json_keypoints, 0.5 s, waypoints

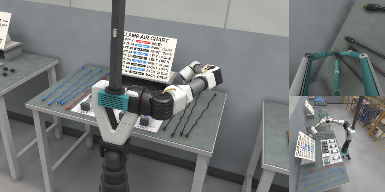R 891 -231 858, 73 -6 -68, -68 6 -73, 27, tips 0 -19 199, 17 10 199, -17 10 200. Base. Camera -998 -439 1803, 84 25 -48, 31 -95 5
{"arm": {"points": [803.5, -223.6, 939.7, 906.8, -232.1, 874.9, 875.1, -229.4, 840.9], "thumb": [0.0, -19.2, 199.5], "index": [17.0, 10.3, 199.4], "middle": [-17.3, 10.0, 199.7]}, "base": [0.0, 0.0, 0.000]}

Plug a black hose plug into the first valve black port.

{"arm": {"points": [804.1, -223.4, 939.5, 897.3, -231.7, 863.7, 883.5, -230.6, 849.3], "thumb": [0.0, -6.6, 195.4], "index": [2.0, 1.5, 194.5], "middle": [-1.5, 0.5, 193.9]}}
